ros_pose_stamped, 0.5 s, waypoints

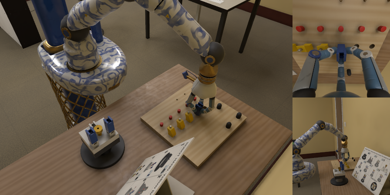R 568 208 59, 0 -1 -100, 48 88 -1, 18, tips 0 -19 146, 15 10 146, -12 6 145. Base. Camera 873 -322 704, -54 45 -71, 66 75 -2
pose: {position: {x: 0.5683, y: 0.2081, z: 0.0593}, orientation: {x: 0.250, y: 0.968, z: -0.003, w: 0.001}}
gripper: {position: 0.0181}
thumb: {thumb_x: 0.0000, thumb_y: -0.0189, thumb_z: 0.1459}
index: {index_x: 0.0155, index_y: 0.0103, index_z: 0.1460}
middle: {middle_x: -0.0121, middle_y: 0.0064, middle_z: 0.1447}
base: {forward: 0.0000, left: 0.0000, turn_left: 0.000}

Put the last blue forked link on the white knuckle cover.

pose: {position: {x: 0.5683, y: 0.2082, z: 0.0692}, orientation: {x: 0.250, y: 0.968, z: -0.003, w: 0.001}}
gripper: {position: 0.0018}
thumb: {thumb_x: 0.0000, thumb_y: -0.0090, thumb_z: 0.1414}
index: {index_x: 0.0048, index_y: -0.0007, index_z: 0.1384}
middle: {middle_x: -0.0043, middle_y: 0.0029, middle_z: 0.1399}
base: {forward: 0.0001, left: -0.0001, turn_left: 0.000}
